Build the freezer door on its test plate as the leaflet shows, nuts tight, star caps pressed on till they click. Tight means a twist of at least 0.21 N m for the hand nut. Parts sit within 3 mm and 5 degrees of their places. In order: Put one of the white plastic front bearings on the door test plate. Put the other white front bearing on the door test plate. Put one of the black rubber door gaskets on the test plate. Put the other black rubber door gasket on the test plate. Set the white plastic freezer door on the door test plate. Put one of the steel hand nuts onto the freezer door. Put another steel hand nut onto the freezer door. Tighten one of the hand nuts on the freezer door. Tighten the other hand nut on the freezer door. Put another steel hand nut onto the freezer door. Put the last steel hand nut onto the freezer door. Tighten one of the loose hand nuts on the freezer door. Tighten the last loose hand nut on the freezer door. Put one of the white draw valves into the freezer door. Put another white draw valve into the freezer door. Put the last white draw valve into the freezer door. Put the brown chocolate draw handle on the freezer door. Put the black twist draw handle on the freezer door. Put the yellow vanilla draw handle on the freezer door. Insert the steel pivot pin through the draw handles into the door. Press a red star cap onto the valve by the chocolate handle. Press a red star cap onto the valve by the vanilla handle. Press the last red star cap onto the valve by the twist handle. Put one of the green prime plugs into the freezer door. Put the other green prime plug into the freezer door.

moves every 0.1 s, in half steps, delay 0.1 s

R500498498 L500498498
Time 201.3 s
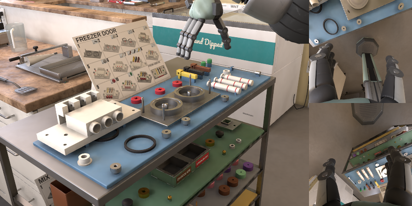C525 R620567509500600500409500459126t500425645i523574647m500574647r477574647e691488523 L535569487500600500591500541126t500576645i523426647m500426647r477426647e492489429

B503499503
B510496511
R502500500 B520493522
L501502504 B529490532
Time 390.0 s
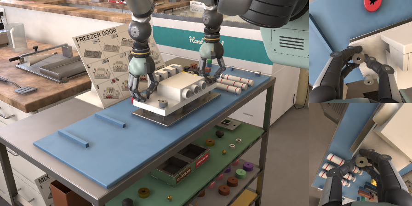C525 R552621564500600500400500508017t500484644i523505644m500519648r477505644e608520600 L486621526500600500593500537017t500514643i523496644m500479648r477492644e479509463

R496506499500532500500t500513495 L495506493500530500500
R496506499500532500500i500501500m500487496r500501500e498506500 L495506495500530500500
R496506499500532500500t500512495 L495508495500532500500
R497506497500532500500 L495508495500532502500
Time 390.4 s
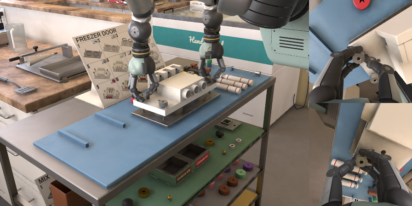C525 R552621564500600500405500530017t500484644i523506644m500519647r477505644e608520600 L486621526500600500599500516017t500514643i523496644m500479648r477492644e480508463

R498506500500530500500 L495506495500530502500i500499500
R496502499502522500500t500514495i500499500m500485496r500499500 L495504497500522500500i500500499
R496500499t500513495m500486496 L495502497t500489496i500499500m500514496
R496500499500504500500t500506498i500501500m500494498r500501500 Lt500496498m500506498r500499500
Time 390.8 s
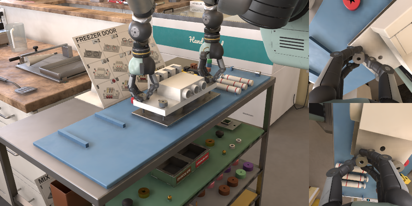C525 R552621564500600500410500543016t500485644i523505644m500519648r477505644e608521600 L486621525500600500600500501016t500514643i523496644m500480648r477492644e480507463

Rt500499500i500502500m500500499r500502500 L497502497500502500500t500501500m500501500
Rt500498500i500505501m500501500r500505501 Lt500501500i500496501m500499500r500496501
Rt500498500i500505501m500502500r500505501 Lt500501500i500495501m500498500r500496501
R500500498t500498500i500506501m500502500r500506501 Lt500502500i500493501r500495501
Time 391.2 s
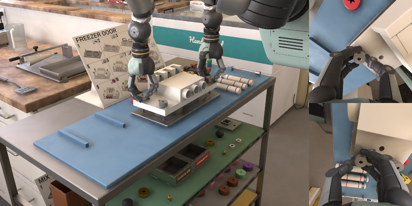C525 R552620564500600500410500544021t500481644i523508645m500520648r477508645e608521600 L486620525500600500600500501021t500517644i523494644m500478648r477490645e480506463

Rt500497500i500508501m500503500r500507501 Lt500503500i500493501m500497499r500494501
Rt500494500i500511501m500505499r500511501 Lt500507500i500488501m500496499r500491501
Rt500493500i500512501m500505499r500512501 Lt500508500i500487501m500495499r500489501
Rm500503499 Lt500507501i500489501m500497500
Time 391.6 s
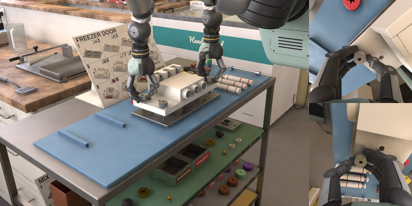C525 R551621564500600500410500544032t500475645i523520646m500525647r477520646e608521600 L486621525500600500600500501031t500523644i523481646m500474647r477480646e480507463

R502498498t500497500 Lt500504501m500499500
Rt500499500r500503500 L502498498
Ri500501500m500499500 Lm500501499r500499500
Lm500501500r500499500
Lm500501500
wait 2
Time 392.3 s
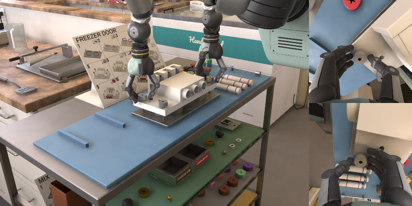C525 R551621564500600500410500544035t500473645i523525646m500525646r477526646e608521600 L486621525500600500600500501035t500527645i523475646m500474647r477475646e480506463

hold
R500496498500452500500e493488496 L500496498500452500500
R500494498500404500500 L500492498500404500500
R500494498500388500500 L500494498500388500500
R502498498500384500500e491482494 L501498496500384500500
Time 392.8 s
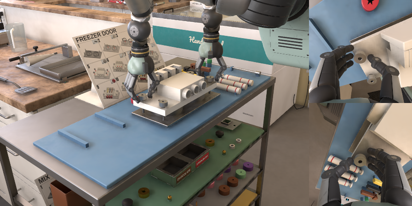C525 R551620564500600500401500488035t500473645i523525646m500525646r477526646e608518600 L486620525500600500584500555035t500527645i523475646m500474647r477475646e478510461

R500498498500386500500 L500500498500386500500
R500498498500386500500 L500500498502386500500e494522492
R500498498500386500500 L502500498500386500500
R502498498500386500500e491482494 L502498498500386500500
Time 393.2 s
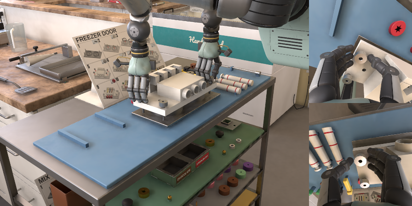C525 R551620564500600500445500416035t500473645i523525646m500525646r477526646e607515599 L485620525500600500512500599035t500527645i523475646m500474647r477475646e477515459

R502500498500386500500 L502500498500386500500
R501502496500386500500 L502502498500386500500
R500502498502384500500e490482491 L502504498500384500500e497510503
R500500498500392500500t500501500i500499500m500499500r500499500 L500502498500392500500t500498500i500501500m500502500r500501500
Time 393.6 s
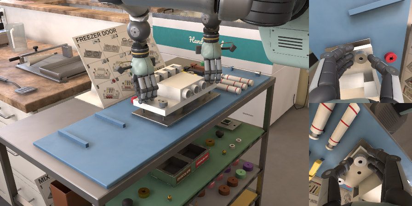C525 R551620564500600500528500404035t500473645i523525646m500525646r477526646e605510597 L486621525500600500432500573035t500527645i523475646m500474647r477475646e476520458

R502500498500432500500t500505500i500495500m500495500r500495500 L500498498500434500500t500494500i500505500m500506500r500505500
Rt500508500i500492500m500492500r500492500 L501500496500478500500t500491500i500508500m500509500r500508500
Rt500511500i500490500m500489500r500490500 Lt500489500i500510500m500511500r500511500
Rt500502500i500499500m500499500r500499500 Lt500495499i500501500m500503500r500502500
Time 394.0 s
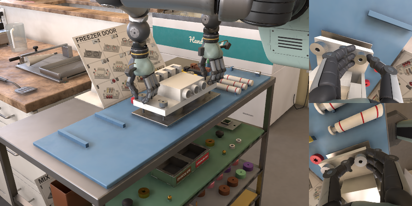C525 R551620564500600500556500417024t500478645i523518647m500520647r477519646e604509597 L485621525500600500413500550023t500521646i523482646m500481647r477482647e475521458

R504500499500500500500t500511497i500495499m500493498r500495499 L502500498500500500500t500486495i500506498m500508497r500506498
R502500498t500519492i500490497m500489496r500491497 L502500498t500477490i500510496m500513495r500510496
Rt500523490i500487496m500486496r500488496 Lt500476489i500512496m500514495r500512496
Rr500491497 Lr500508497
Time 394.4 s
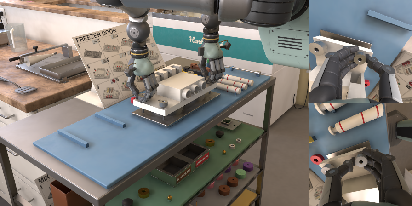C525 R551620564500600500555500417016t500485643i523509644m500519647r477510644e605509597 L485621526500600500413500550016t500515644i523491643m500481647r477491643e475521458

Rm500484495r500494498 Lm500516495r500504499
Rt500517492i500497499m500482494 Lt500481491
Rt500518492 Li500501500
hold
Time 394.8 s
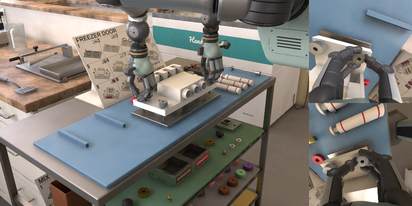C525 R551620565500600500555500417016t500487643i523504642m500521648r477505642e605509597 L485621526500600501413499550015t500513643i523495642m500480647r477495642e475521458

Rr500499500
Rt500517492 Lt500482492
R506502491t500516493m500482495 Li500499501m500517495r500499501
R506504491t500515493i500501501r500500501 L510504492t500483493
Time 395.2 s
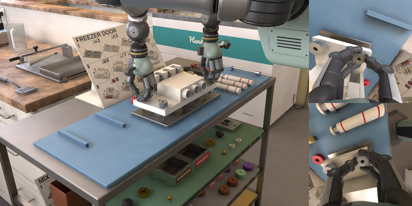C525 R551620565500600500555500417016t500487643i523503642m500521648r477504642e605509597 L485621526500600501413499550016t500513644i523495643m500480648r477495643e475521458

R508506492500504500500r500501501 L510504494500506500500t500484493m500516495
R508506492500510500500t500515494m500483495 L510504494500512500500
R506506493498516500500t500514494m500484495 L510504494500518500500t500484493m500515495
R506506493498522500500i500501500r500501500 L508506494498522498500t500485494i500499501m500515496r500499501e504496509
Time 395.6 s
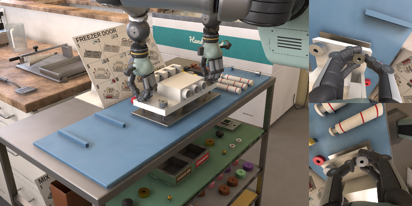C525 R551621565500600500549501413016t500486644i523504643m500520648r477505643e605510597 L485621526499600501417498556016t500515644i523494643m500481648r477494643e475520458

R506506493500524500500t500514494e494502499 L508504494498524498500t500485494m500514496
R506504493500522498500i500501501m500485496r500501501e492504498 L508506492498524500500
R504504493500522498500t500515494m500484495e496506501 L508506492498524500500t500486494
R504504493500524500500 L508506494498524500500i500499500r500499500
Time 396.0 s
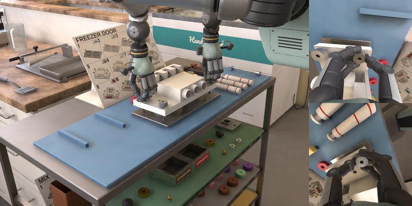C525 R551621565500600501534500406016t500486644i523506644m500519648r477506644e605510597 L485620526500600501427499569016t500515644i523493644m500481648r477493644e476518459

R504506493500526500500i500499500 L508506494500526500500t500486495m500512496
R504506493498526500500 L508506492500526500500t500487495m500514496
R502504492498524500500m500485496 L506508491498526500500t500485495
R502504492500526502500t500514495 L506508493498526500500t500484494i500501500r500501500
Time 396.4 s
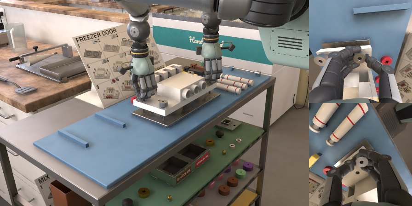C525 R551621565500600500518500402016t500486644i523505644m500519648r477506644e605511598 L485620526500600501440499580016t500515644i523493644m500481648r477492644e476518459

R502506492500526502500i500501500m500486496 L506508493500526500500t500485494
R502506492500526500500t500513495 L506508491498526500500t500486494
R502506492500526500500r500501500 L506508491498526500500i500499500r500499500
R502506492500526500500t500512495 L506508491498526500500t500488495
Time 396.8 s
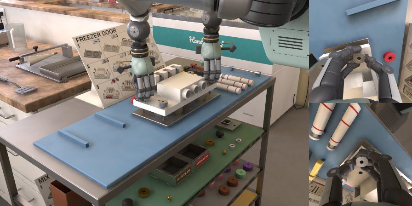C525 R551621565500600501501501400017t500485644i523506644m500520648r477506644e606512598 L485620526500600501454499589017t500514644i523493644m500480648r477493644e476517459

R502504492500524500500 L506508491498526500500m500514496
R500506492500524500500t500514495 L504508491500526500500t500485495i500501500m500514496r500501500
R500506492498526500500m500485496r500499500 L504508491500526500500t500484494m500516496
R500506492498526500500t500515494i500499500 L504508491498526500500i500502499m500516495r500502499
